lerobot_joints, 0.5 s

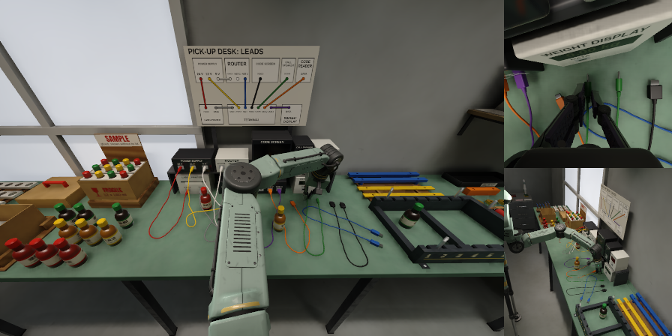R joints -10 100 98 75 -88 -84 -52, 831 -259 49, 23 8 -97, -20 -97 -12, 11. Torso joints 610. Base. Head 0 33. Camera 245 0 580, 84 0 -54, 0 -100 0
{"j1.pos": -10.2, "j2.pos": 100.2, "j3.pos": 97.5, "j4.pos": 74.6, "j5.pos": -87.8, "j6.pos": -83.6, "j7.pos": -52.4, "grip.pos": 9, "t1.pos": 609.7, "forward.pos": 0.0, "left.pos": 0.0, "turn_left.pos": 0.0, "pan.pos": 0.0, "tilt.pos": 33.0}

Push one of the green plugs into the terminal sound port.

{"j1.pos": -27.2, "j2.pos": 102.2, "j3.pos": 94.7, "j4.pos": 85.8, "j5.pos": -90.7, "j6.pos": -81.9, "j7.pos": -54.4, "grip.pos": 0, "t1.pos": 609.8, "forward.pos": 0.0, "left.pos": 0.0, "turn_left.pos": 0.0, "pan.pos": 0.0, "tilt.pos": 33.0}
